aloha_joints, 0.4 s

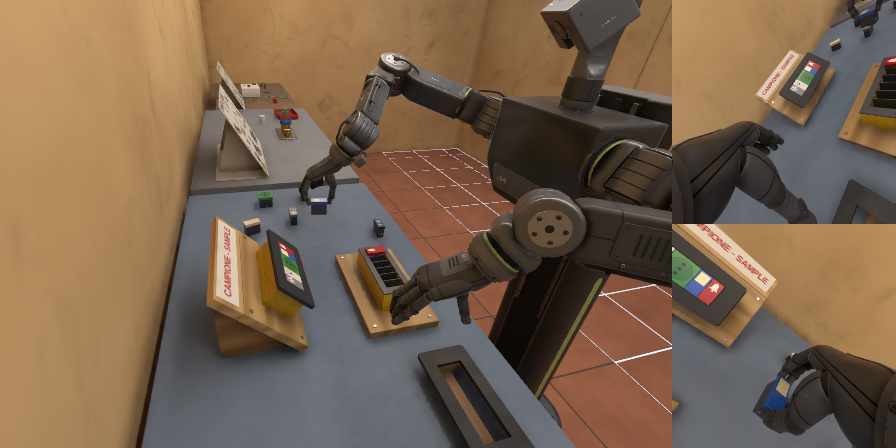R joints 114 43 -122 110 62 -62 87, 561 -183 130, 0 0 -100, 98 -18 0, 39, tips 13 14 104, 20 65 105, 5 65 105, -8 36 47, -18 35 43. L joints 116 74 -113 116 -96 53 -159, 500 280 172, 0 0 -100, -91 41 0, 81, tips 13 10 103, 18 -89 104, 3 -90 105, -11 -90 102, -24 -88 86. Torso joints 697. Base. Camera 748 598 539, -25 -82 -51, -96 27 4
[2.016, 1.294, -1.972, 2.027, -1.667, 0.930, -2.781, 1.00, 0.013, 0.010, 0.103, 0.018, -0.089, 0.104, 0.003, -0.090, 0.105, -0.011, -0.090, 0.102, -0.024, -0.088, 0.086, 1.988, 0.755, -2.132, 1.919, 1.081, -1.091, 1.517, 0.48, 0.013, 0.014, 0.104, 0.020, 0.065, 0.105, 0.005, 0.065, 0.105, -0.008, 0.036, 0.047, -0.018, 0.035, 0.043, 0.697, 0.000, 0.000, 0.000]

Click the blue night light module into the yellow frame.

[2.017, 1.295, -1.972, 2.027, -1.667, 0.930, -2.782, 1.00, 0.013, 0.010, 0.103, 0.018, -0.089, 0.104, 0.003, -0.090, 0.105, -0.011, -0.090, 0.102, -0.024, -0.088, 0.086, 1.989, 0.614, -2.077, 2.020, 1.085, -1.154, 1.642, 0.30, 0.014, 0.034, 0.099, 0.019, 0.054, 0.103, 0.005, 0.054, 0.102, -0.008, 0.036, 0.047, -0.018, 0.035, 0.043, 0.697, 0.000, 0.000, 0.000]
